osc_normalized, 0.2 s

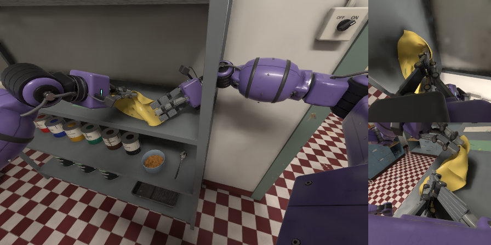R 606 -161 959, 22 87 -44, 87 -38 -31, 0. L 719 -81 1003, 56 -69 -46, 29 -36 89, 0. Camera 213 -41 1231, 68 -38 -62, -48 -87 0

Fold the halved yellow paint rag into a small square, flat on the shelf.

[0.000, -0.005, 0.001, 0.000, 0.000, 0.000, 1.00, 0.062, -0.157, -0.027, 0.011, 0.010, 0.026, 0.99]
